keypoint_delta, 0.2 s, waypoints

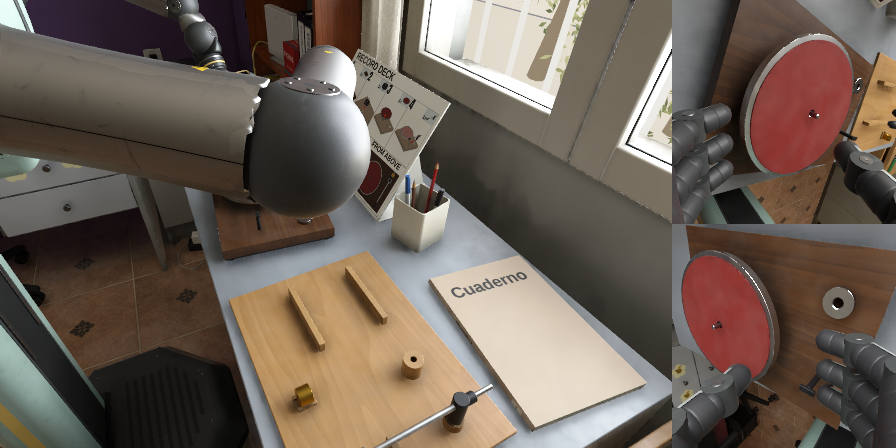R -98 445 691, -29 83 47, 43 56 -71, 47, tips 0 -33 145, 23 31 147, 0 31 147, -23 32 147. L -238 444 925, 37 78 -50, 48 -62 -62, 74, tips 0 46 145, 23 -46 147, 0 -45 147, -23 -46 147. Base. Camera 592, 0 63 78, 100 0 0

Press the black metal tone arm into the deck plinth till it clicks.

R521494465508512488505501491t500501500i500500500m500499500r500500500 L498498501523487497493514516t500513500i500488500m500488500r500488500 B500500500
